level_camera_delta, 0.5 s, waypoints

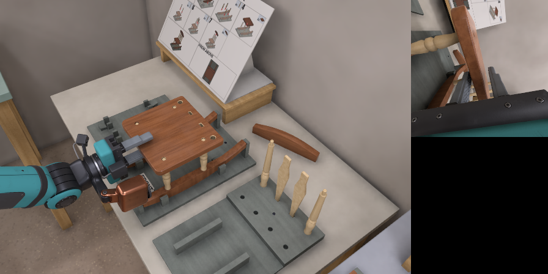R -140 656 588, 83 -1 56, -1 -100 0, 34. Base. Camera 1514, 0 73 68, 100 0 0

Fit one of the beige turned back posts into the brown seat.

R464495447486500496500
